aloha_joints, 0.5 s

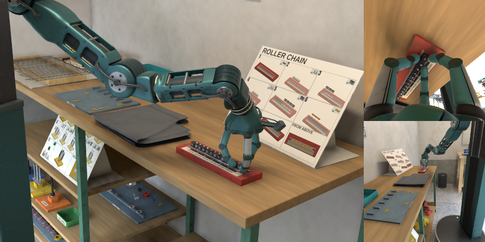R joints 80 49 53 34 -80 123, 237 -563 40, 0 0 -100, -92 38 0, 25, tips 0 -21 152, 18 10 152, -18 10 152. Torso joints 655. Base. Camera -835 -966 551, 83 45 -33, 49 -87 3
[1.402, 0.855, 0.925, 0.585, -1.394, 2.141, 0.17, 0.000, -0.021, 0.152, 0.018, 0.010, 0.152, -0.018, 0.010, 0.152, 0.655, 0.000, 0.000, 0.000]

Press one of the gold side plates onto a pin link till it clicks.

[1.401, 0.874, 1.025, 0.576, -1.493, 2.208, 0.17, 0.000, -0.020, 0.152, 0.018, 0.011, 0.152, -0.018, 0.011, 0.152, 0.655, 0.000, 0.000, 0.000]
